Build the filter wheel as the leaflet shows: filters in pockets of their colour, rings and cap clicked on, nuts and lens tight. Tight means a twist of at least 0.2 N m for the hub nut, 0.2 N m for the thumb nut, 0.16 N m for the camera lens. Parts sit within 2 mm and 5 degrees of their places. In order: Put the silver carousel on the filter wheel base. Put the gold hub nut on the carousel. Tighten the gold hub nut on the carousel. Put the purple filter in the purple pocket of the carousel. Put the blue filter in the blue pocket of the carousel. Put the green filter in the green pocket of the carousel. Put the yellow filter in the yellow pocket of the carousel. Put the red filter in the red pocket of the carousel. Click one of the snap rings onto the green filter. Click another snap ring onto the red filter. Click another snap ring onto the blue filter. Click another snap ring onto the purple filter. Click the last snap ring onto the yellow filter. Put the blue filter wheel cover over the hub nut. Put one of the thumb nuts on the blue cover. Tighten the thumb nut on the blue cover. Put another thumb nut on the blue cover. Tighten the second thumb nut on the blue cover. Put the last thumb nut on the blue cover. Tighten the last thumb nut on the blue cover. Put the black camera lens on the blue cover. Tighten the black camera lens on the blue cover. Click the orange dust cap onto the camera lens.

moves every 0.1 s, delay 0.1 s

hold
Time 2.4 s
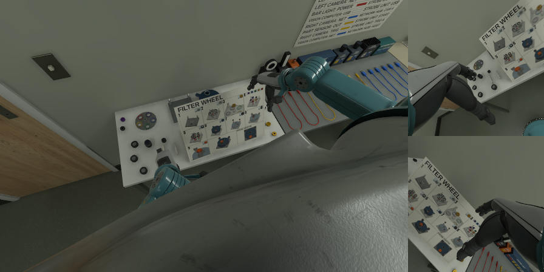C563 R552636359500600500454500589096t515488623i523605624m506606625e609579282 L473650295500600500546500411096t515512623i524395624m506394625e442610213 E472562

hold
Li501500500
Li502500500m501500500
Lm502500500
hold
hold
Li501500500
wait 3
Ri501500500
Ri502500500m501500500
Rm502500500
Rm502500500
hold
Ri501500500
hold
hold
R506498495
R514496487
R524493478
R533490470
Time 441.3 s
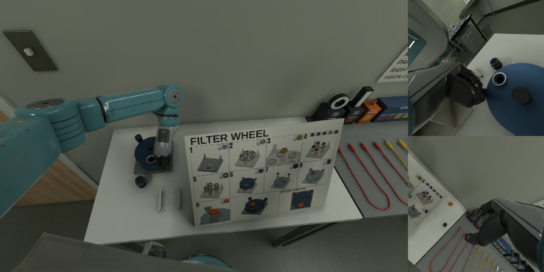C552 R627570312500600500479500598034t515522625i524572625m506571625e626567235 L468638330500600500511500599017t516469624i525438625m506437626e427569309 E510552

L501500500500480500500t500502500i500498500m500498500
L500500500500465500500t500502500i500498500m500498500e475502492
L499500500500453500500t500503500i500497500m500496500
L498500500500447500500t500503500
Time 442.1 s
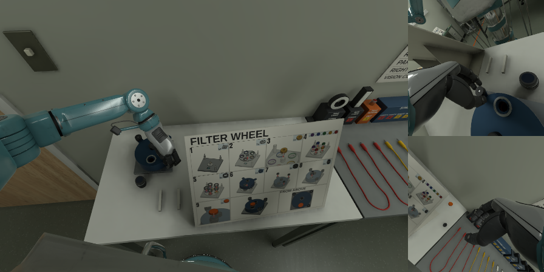C552 R627570312500600500479500598034t515522625i524572625m506571625e626567235 L468639330499600500416499554027t516474624i525432626m506432626e402571298 E510552

L499500499500452500500t499500500e469491478
L499500499500454500500
L500500498500456499500e483507476
L501500498500456499500e492525470
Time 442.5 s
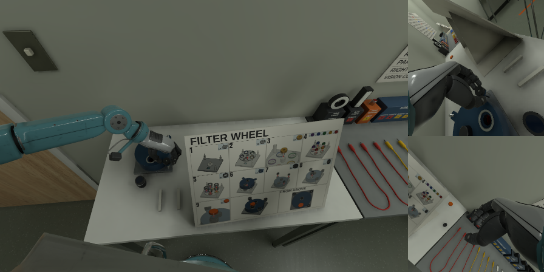C552 R626570312500600500479500598034t515522625i524572625m506571625e626567235 L468638330499600500401499485027t515474624i524432626m506432626e389568289 E510552

L501501499501454500500e501537467
L500500500501455500500
L499500501501470500500
L499500502501488500500
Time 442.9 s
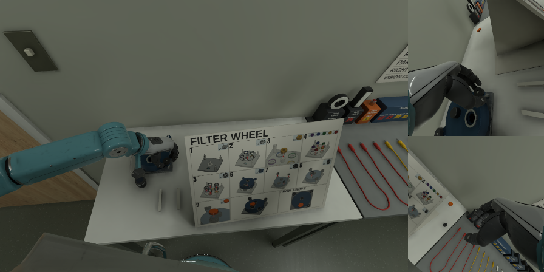C552 R627570312500600500479500598034t515522625i524572625m506571625e626567235 L468639329500600499431500428027t515474624i524432626m506432626e388581277 E510552

hold
hold
L500500499500502500500t500497500i500504500m500504500
L500500499500505500500t500492500i500506500m500506500
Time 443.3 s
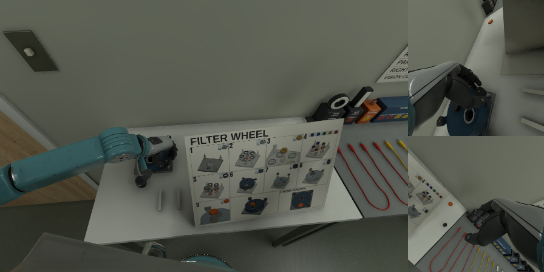C552 R627570312500600500479500598034t515522625i524572625m506571625e626567235 L468638330500600500439500421027t515474624i524432626m506432626e389582276 E510552

L500500500500511501500t500495500i500506500
L500500501500517501500t500501500i500507500m501506500
L500500501500523500500t500496499i500503499m500502499
L499501501499527499500t500489497i499505498m500504498
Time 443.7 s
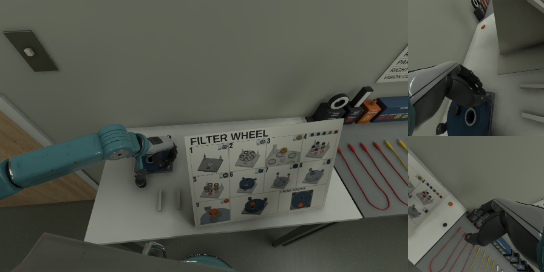C552 R627570312500600500479500598034t515522625i524572625m506571625e626567235 L468638330500600500427500431020t516472625i524437626m506437626e388580278 E510552

L499501500499529500500t501481494i498506497m500506496
L500500500500530500500t501482494i498507497
L500499500500530500500t500483495i498509497m500507497
L501499500500530499500t499484495i499510497
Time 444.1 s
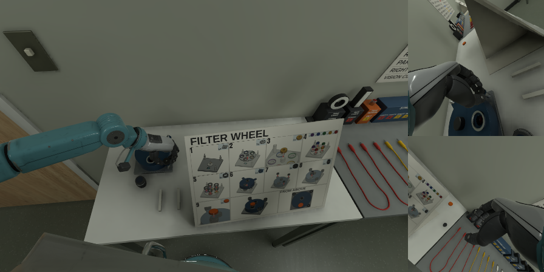C552 R627570312500600500480500598034t515522625i524572625m506571625e626567235 L468639330500600500406500467017t517469624i524437625m506438625e388574283 E510552

L501499500500530500500
L501499500500530500500t498484495
L500499500500530500500
L500499500500530500500
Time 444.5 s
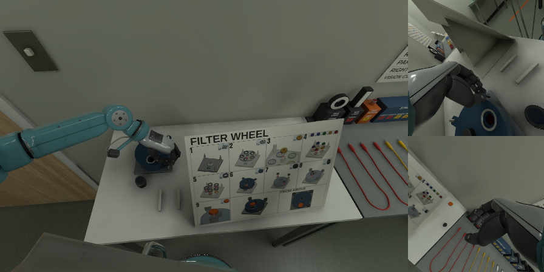C552 R627570312500600500480500598034t515522625i524572625m506571625e626567235 L468639330500600500400500510016t517469624i524438625m506439625e394575289 E510552

L500499500500530500500
L500499500500529500500
L500499500500522500500t495484495
L500500500500492500500
